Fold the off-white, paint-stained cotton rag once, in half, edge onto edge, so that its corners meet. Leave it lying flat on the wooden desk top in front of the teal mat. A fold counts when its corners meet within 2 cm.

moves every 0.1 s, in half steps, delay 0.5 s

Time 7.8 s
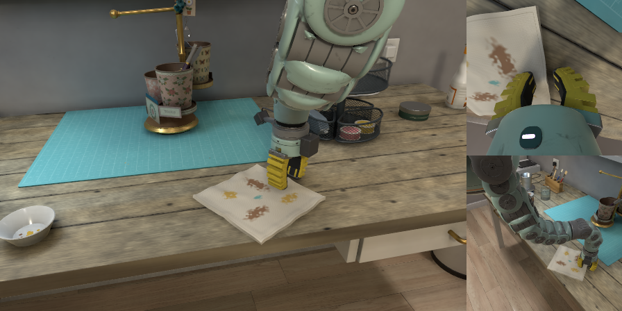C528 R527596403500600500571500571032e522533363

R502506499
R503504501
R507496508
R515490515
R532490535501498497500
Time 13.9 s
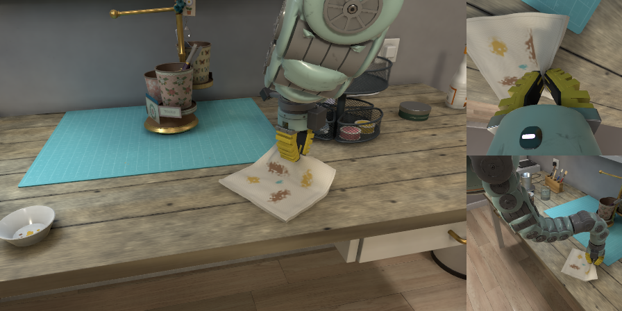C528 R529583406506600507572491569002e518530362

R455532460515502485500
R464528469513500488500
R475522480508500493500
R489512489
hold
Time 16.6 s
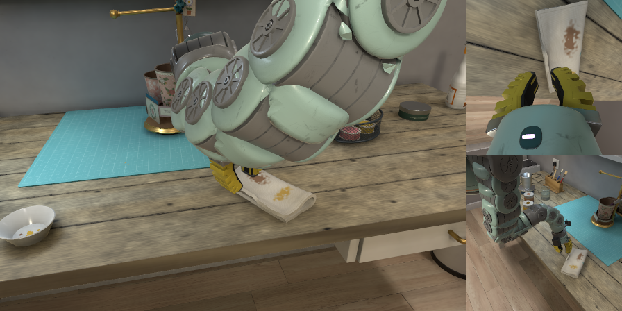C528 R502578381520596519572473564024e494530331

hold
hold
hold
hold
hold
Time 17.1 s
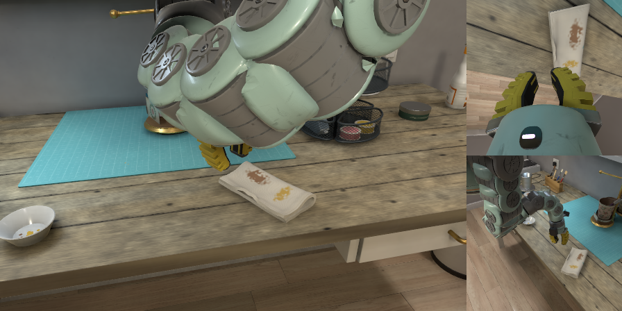C528 R499570378514598513573481565024e490524331

hold
hold
hold
hold
hold
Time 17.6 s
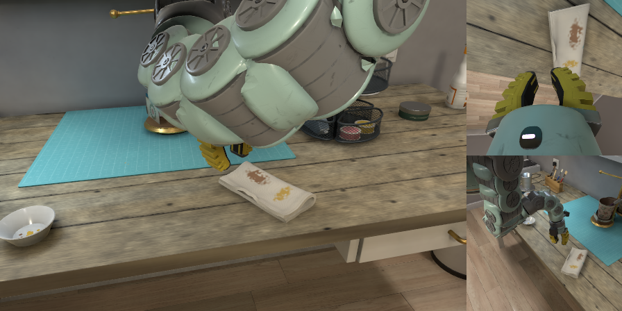C528 R499569378514598513573481565024e490524332

hold
hold
hold
hold
hold
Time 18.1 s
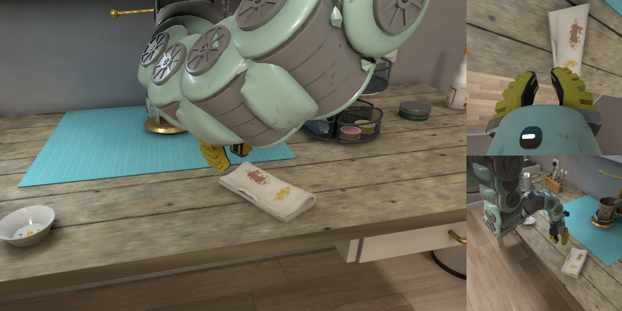C528 R499569378514598513573481565024e490524332

done
